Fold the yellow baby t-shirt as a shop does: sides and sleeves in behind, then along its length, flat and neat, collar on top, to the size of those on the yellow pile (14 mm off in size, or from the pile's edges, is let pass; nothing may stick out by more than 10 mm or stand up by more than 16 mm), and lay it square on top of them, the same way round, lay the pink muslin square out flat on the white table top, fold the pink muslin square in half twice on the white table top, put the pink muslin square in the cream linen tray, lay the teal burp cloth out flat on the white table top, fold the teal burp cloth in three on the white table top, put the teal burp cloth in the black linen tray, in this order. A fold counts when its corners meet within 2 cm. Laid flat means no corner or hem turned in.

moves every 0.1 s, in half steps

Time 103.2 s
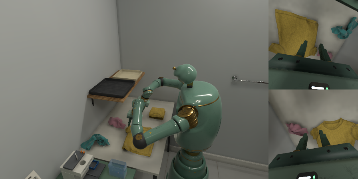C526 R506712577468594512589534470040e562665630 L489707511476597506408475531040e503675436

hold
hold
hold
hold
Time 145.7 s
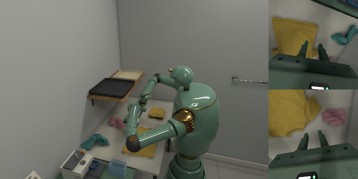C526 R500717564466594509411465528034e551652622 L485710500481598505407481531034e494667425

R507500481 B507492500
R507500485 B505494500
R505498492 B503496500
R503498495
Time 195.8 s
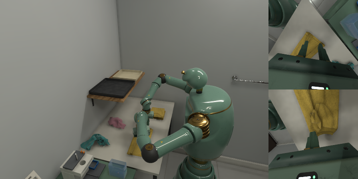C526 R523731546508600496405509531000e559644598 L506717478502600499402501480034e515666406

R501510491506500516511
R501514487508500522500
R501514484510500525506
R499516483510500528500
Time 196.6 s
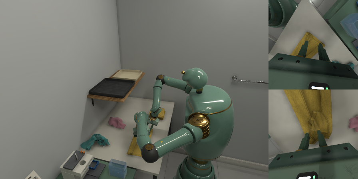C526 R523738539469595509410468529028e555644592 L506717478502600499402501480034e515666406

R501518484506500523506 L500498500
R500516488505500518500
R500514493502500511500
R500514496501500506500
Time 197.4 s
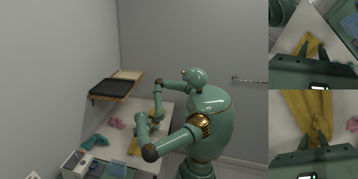C526 R522745537459590512414457528034e552650586 L506717479502600499402501480034e515666406

R494516501
R496516502
R496514502
R496510500
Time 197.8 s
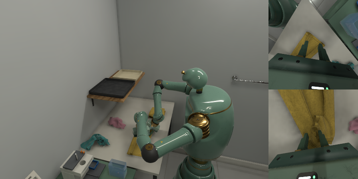C526 R521748537459590512414457528034e551653586 L506717479502600499402501480034e515666406

R497506501
R500504500
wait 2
R500498500
hold
R500498500500500500492
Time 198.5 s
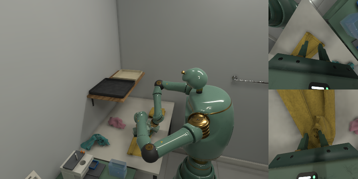C526 R520749537459590512414457528034e551654585 L506717478502600499402501480034e515666406

hold
R497498501500500500490
R496498502
R496498502
R494498501500500500490
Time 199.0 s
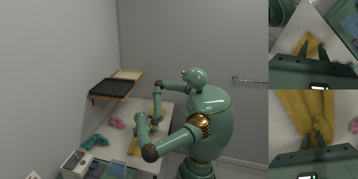C526 R520749538459590512414457528024e551653586 L506717478502600499402501480034e515666406

R494496501500500500490
R497496501500500500491
R497498501
R497498501500500500497
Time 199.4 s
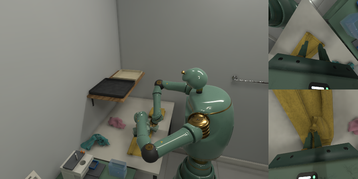C526 R519749538459590512414457528008e551653586 L506717478502600499402501480034e515666406

R497498501
R497498501500500500505
Re497494493
hold
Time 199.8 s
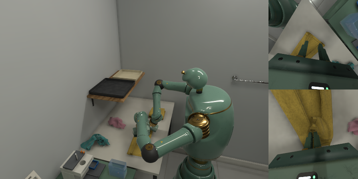C526 R518748538459590512414457528006e551652585 L506717478502600499402501480034e515666406

R502500501502500501495
R502500501
R500498500
hold
hold
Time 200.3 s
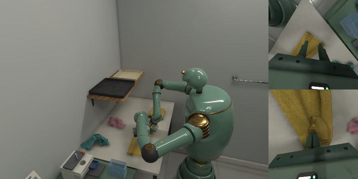C526 R518748538459590513414457527002e551652585 L506717478502600499402501480034e515666406

hold
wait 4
R500496500498500496500
R497492501495500492500
R496488502497500491500
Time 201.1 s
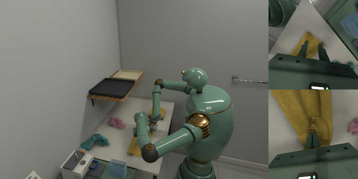C526 R517747538462592511413461528002e551651586 L506717479502600499402501480034e515666406

R496486502496500488500
R495484504495500485500
R495484504495500485500
R494486501495500485500
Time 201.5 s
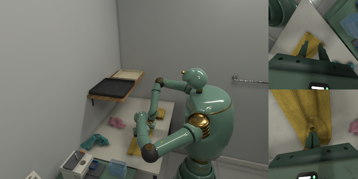C526 R516745539470595509409469529002e552649588 L506717478502600499402501480034e515666406

R494488501495500485500
R493492503494500484500
R493494503494500484500
R493498503494500484500
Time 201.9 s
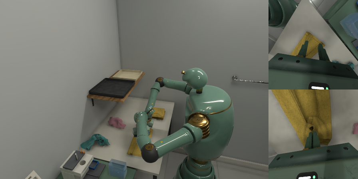C526 R515743539483598504406483530002e553648589 L506717479502600499402501480034e515666406

R493498503494500484500
R492500502495500482500
R492502502493500481500
R492502502493500481500
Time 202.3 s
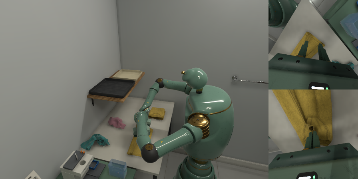C526 R513743540496600500405497531002e553651589 L506717478502600499402501480034e515666406

R489502502493500481500
R489502502495500482500
R491502503495500482500
R490502505495500482500
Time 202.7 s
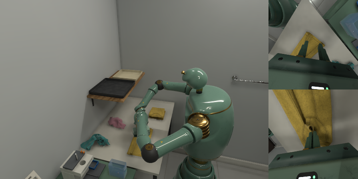C526 R510744541508600496405509531002e551654586 L506717478502600499402501480034e515666406

R490504505495500482500
R491504503496500483500
R493506503495500485500
R493508503495500485500
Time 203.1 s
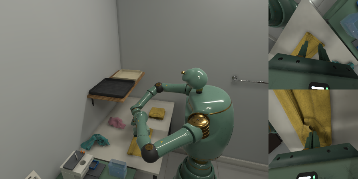C526 R508745541520598492407522530002e550658582 L506717478502600499402501480034e515666406

R493508503494500484500
R493510503496500483500
R492510505495500485500
R493510503497500486500
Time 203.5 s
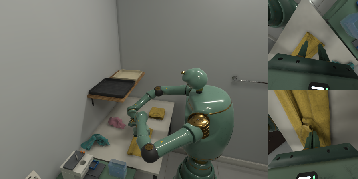C526 R506747542533594488411535529002e548663575 L506717478502600499402501480034e515666406

R494510501496500488500
R496508500497500491500
R497504501497500493500
R499502502
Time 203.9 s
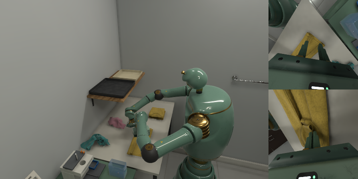C526 R505749542539591486413541528002e547668568 L506717478502600499402501480034e515666406

hold
hold
hold
R503498499500500500514
R504498498500500500508
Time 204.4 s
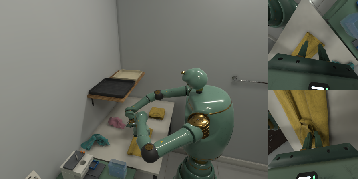C526 R505749542539591486413541528014e547669568 L506717478502600499402502480034e515666406

R506498499
R506496499500500500506
R506496499
R504496498
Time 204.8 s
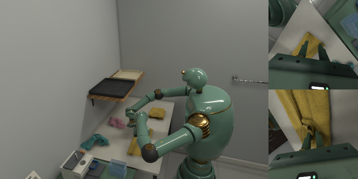C526 R506748542539591486413541528016e547668569 L506717478502600499402502480034e515666406

R500494500
R496492502502500501500
R493490503502500504500
R491488503502500508500
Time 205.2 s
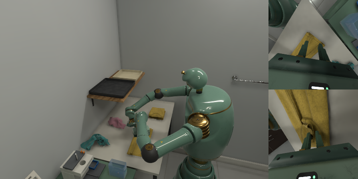C526 R505747542537592487413539528016e547667569 L506717478502600499402502480034e515666406

R488488504503500509500
R490488505503500509500
R492486502503500509500
R493484503503500509500
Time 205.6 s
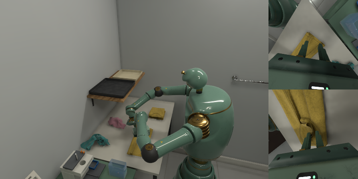C526 R503744543531595489410532529016e547663572 L506717478502600499402502480034e515666406

R498484503502500511500
R502482504504500512495
R507480507503500514500
R511476509505500515500
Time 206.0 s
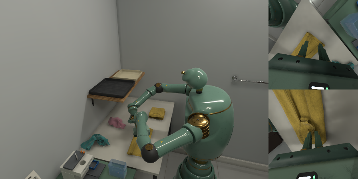C526 R503741544521597492407523530011e549657579 L506717478502600499402502480034e515666406

R516474513505500515500
R519474515505500515497
R521474516505500515500
R521474516506500516500e520458535
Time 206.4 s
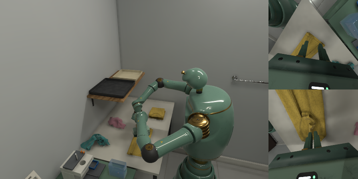C526 R507735548510599496405510531007e553650588 L506717479502600499402502480034e515666406

R522474514506500516500
R521476511505500515493
R520478513504500512500
R517480514502500511500
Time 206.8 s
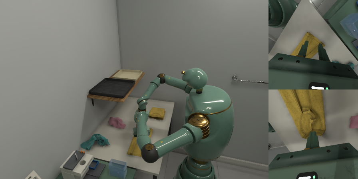C526 R511730550499600499405499531000e557642594 L506717478502600499402502480034e515666406

R514484511503500509500
R510488507503500507500
R508494503
hold
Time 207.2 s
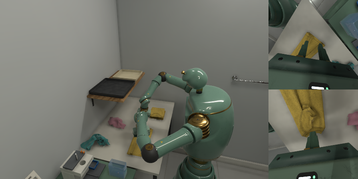C526 R513728552495600501405495531000e560639597 L506717478502600499402502480034e515666406

R502498501500500500500
R500498500
R501500498500502500500
R502506494498506496500
R502512489495512492500
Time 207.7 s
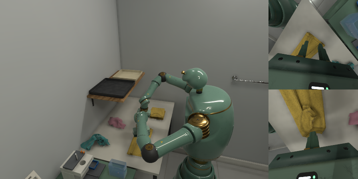C526 R513729551496600500406497534000e559640597 L506717478502600499402501480034e515666406

R503518485494516491500
R506522480492520490500
R507524478491522487500
R506526476490524486500
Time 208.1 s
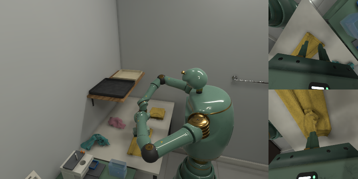C526 R514733548503600495411505546000e557645595 L506717479502600499402501480034e515666406

R506526476490526486500
R506526476491526487500
R505526477491524487500
R505526477491522487500
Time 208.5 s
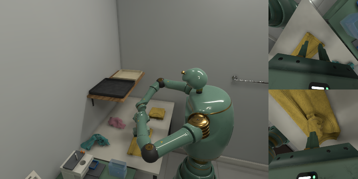C526 R515740542513598486424519562000e555652593 L506717478502600499402501480034e515666406

R503526481492518490500
R503524485494516491500
R502520489494512494500
R501516491496508495500
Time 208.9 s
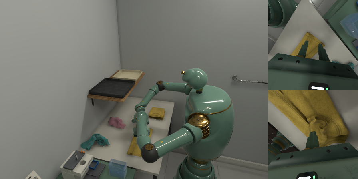C526 R516745539517596480432526569000e554658592 L506717479502600499402501480034e515666406

R500514496
R500514500
R499512502
R499510502
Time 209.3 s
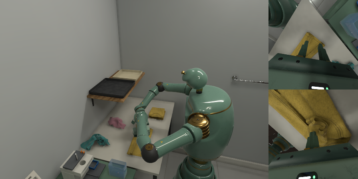C526 R515748539518596479433527569000e554661591 L506717478502600499402501480034e515666406

R496508502
R496506502
R496502502
R495500504
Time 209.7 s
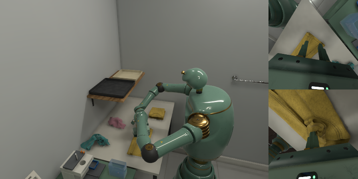C526 R514749539518596479433527569000e554662590 L506717478502600499402501480034e515666406

R493498507
R492498509
R491500511
R491500511
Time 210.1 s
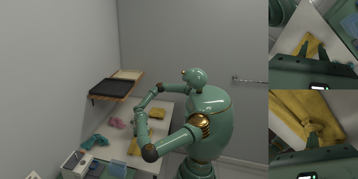C526 R512749541517596479433527569000e554662590 L506717478502600499402501480034e515666406

R489498510
R488498511
R488500511
R488500511
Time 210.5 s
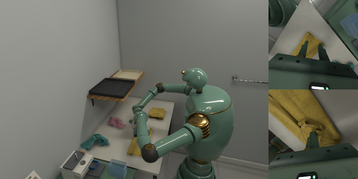C526 R510749544518596479433527569000e554663589 L506717478502600499402501480034e515666406

R489500510
R490500508
R492500509502500504500
R492500509504500505500
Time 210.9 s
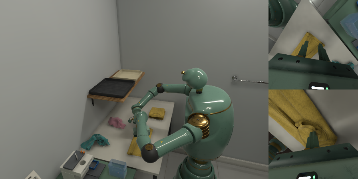C526 R508749545517596480433526569000e553663589 L506717478502600499402501480034e515666406

R491500511507500507500
R489500510511500509500
R489500510512500510500
R490500508511500512500
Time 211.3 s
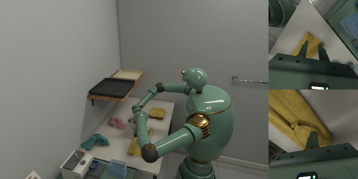C526 R505750548510599487431516571000e553661588 L506717478502600499402501480034e515666406

R493502507510500511500
R496500507507500507500
R497500505505500503500
hold
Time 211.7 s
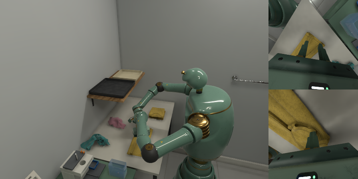C526 R504750549505600492431509571000e553660588 L506717478502600499402501480034e515666406

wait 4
R503498499
hold
hold
hold
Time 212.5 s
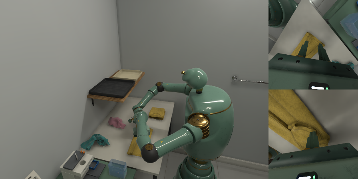C526 R504750549505600492431509571000e553660588 L506717478502600499402501480034e515666406

R501502498505502503500
R503504495509502508500
R504504493511500509500
R503504495509500508500
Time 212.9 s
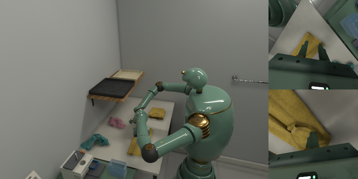C526 R505751548500600498431501572000e552658588 L506717478502600499402501480034e515666406

hold
hold
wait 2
R500502500
R502504501502500501500
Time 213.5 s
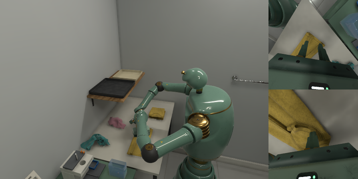C526 R504751548499600499431500572000e552658587 L506717478502600499402501480034e515666406

R503506499
R501506498
R500506500
R502506501
